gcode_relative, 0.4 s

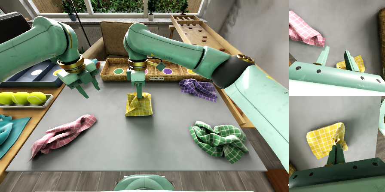R 488 21 872, -28 0 -96, -96 0 28, 2. L 490 227 893, 0 0 -100, 80 -59 0, 46. Base. Head 0 52. Camera 217 0 1204, 62 0 -78, 0 -100 0

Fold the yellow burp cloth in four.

T1 G91 G1 X41.1 Y3.4 Z-32.2 A-0.2 B1.3 C0.0 S0.0
